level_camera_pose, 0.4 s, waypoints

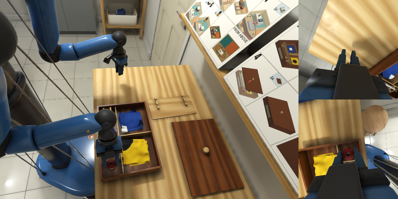R -63 725 210, 9 92 -38, -98 0 -22, 36. L -87 723 748, 0 100 0, 61 0 -79, 18. Base. Camera 1619, 10 79 61, 99 -13 0
R484681303509592462402500478036 L478681437500600500561500421018 B500500500

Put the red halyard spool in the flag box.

R484685303509592462402500478001
